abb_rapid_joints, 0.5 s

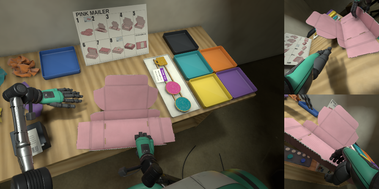R joints 6 20 -53 136 -37 -96 58, 362 -59 832, 24 -6 -97, 94 -23 24, 47, tips 15 16 125, 21 77 125, 4 78 125, -13 78 122, -27 80 109. L joints 68 22 -22 44 68 -93 -77, 633 238 875, 1 0 -100, -17 99 0, 28, tips 55 -104 74, 27 -141 101, 4 -153 102, -17 -145 97, -40 -122 86. Torso joints 230. Base. Camera 182 103 1654, 45 -29 -84, -35 -93 13
T_ROB_R: MoveAbsJ [6.1,19.7,-52.6,136.4,-37.2,-96.4,57.8], vmax, fine, tool0;
T_ROB_R: g_MoveTo 46.7;
T_ROB_R: Set_thumb [15.1,15.8,124.6];
T_ROB_R: Set_index [21.0,77.5,125.4];
T_ROB_R: Set_middle [3.7,77.6,125.2];
T_ROB_R: Set_ring [-12.7,78.3,121.8];
T_ROB_R: Set_little [-27.1,80.0,109.0];
T_ROB_L: MoveAbsJ [68.3,22.2,-22.3,44.5,67.6,-93.3,-77.2], vmax, fine, tool0;
T_ROB_L: g_MoveTo 28.2;
T_ROB_L: Set_thumb [55.1,-103.8,74.1];
T_ROB_L: Set_index [26.6,-140.6,100.6];
T_ROB_L: Set_middle [4.0,-153.5,101.8];
T_ROB_L: Set_ring [-17.4,-145.3,97.3];
T_ROB_L: Set_little [-39.8,-122.4,85.5];
Set_torso [229.6];
Set_base [0.0,0.0,0.0];

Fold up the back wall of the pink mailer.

T_ROB_R: MoveAbsJ [3.2,21.8,-52.3,129.7,-35.9,-89.7,63.5], vmax, fine, tool0;
T_ROB_R: Set_thumb [15.0,16.1,124.5];
T_ROB_R: Set_index [21.0,77.7,125.4];
T_ROB_R: Set_middle [3.7,77.7,125.3];
T_ROB_R: Set_ring [-12.7,78.7,121.9];
T_ROB_R: Set_little [-27.1,79.9,109.1];
T_ROB_L: MoveAbsJ [69.7,18.2,-18.6,34.4,61.7,-92.2,-82.5], vmax, fine, tool0;
T_ROB_L: g_MoveTo 28.8;
T_ROB_L: Set_thumb [54.8,-103.9,74.3];
T_ROB_L: Set_index [26.3,-143.1,97.1];
T_ROB_L: Set_middle [3.9,-153.0,102.1];
T_ROB_L: Set_ring [-17.5,-145.3,97.4];
T_ROB_L: Set_little [-39.8,-122.5,85.4];
Set_torso [270.3];
